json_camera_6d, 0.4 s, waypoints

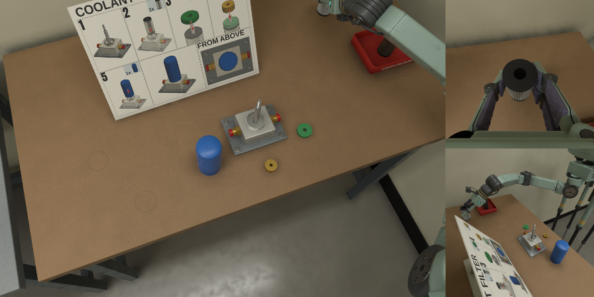R 296 -426 1030, -13 -46 88, 99 -14 7, 39. Base. Camera 883, 1 -39 -92
{"arm": {"position": [0.296, -0.426, 1.030], "rotation": [-0.094, -0.878, -0.469, 0.987, -0.145, 0.074], "gripper": 0.039}, "base": [0.000, 0.000, 0.000]}

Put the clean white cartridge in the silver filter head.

{"arm": {"position": [0.226, -0.343, 0.922], "rotation": [-0.218, -0.860, -0.462, 0.938, -0.315, 0.143], "gripper": 0.001}, "base": [0.000, 0.000, 0.000]}
